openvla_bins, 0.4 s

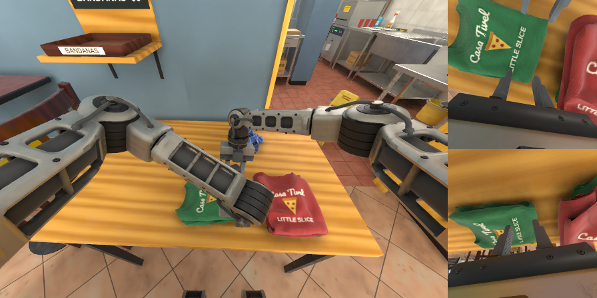R 37 95 545, -7 91 42, 100 6 4, 39. L 37 183 455, -7 42 90, 100 3 6, 40. Base. Head 0 45. Camera 527, 0 -71 -71

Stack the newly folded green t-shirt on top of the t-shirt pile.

135 146 142 128 128 128 92 132 143 144 128 128 128 92 128 128 128 128 128
